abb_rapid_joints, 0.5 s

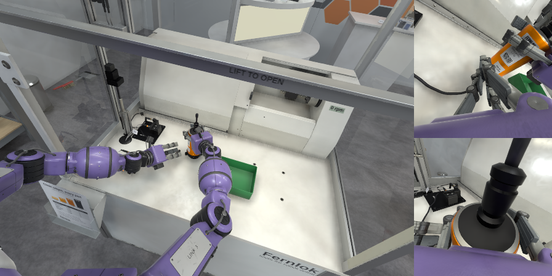R joints 67 31 -44 42 -42 24 -88, 850 -61 979, 72 65 -26, 67 -74 2, 48. L joints 65 36 -70 75 -12 -25 -44, 751 -18 910, 82 -43 -39, -1 -68 73, 2. Torso joints 517. Camera 97 -299 1731, 69 14 -71, 29 -95 10
T_ROB_R: MoveAbsJ [66.6,30.9,-43.5,42.2,-42.2,23.7,-87.6], vmax, fine, tool0;
T_ROB_R: g_MoveTo 47.8;
T_ROB_L: MoveAbsJ [64.9,36.3,-69.7,75.4,-11.7,-24.7,-43.7], vmax, fine, tool0;
T_ROB_L: g_MoveTo 2.2;
Set_torso [516.7];

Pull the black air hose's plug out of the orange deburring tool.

T_ROB_R: MoveAbsJ [66.0,30.3,-43.0,42.0,-42.1,22.8,-88.0], vmax, fine, tool0;
T_ROB_R: g_MoveTo 38.5;
T_ROB_L: MoveAbsJ [66.6,36.1,-73.2,75.1,-5.7,-28.5,-45.0], vmax, fine, tool0;
T_ROB_L: g_MoveTo 0.0;
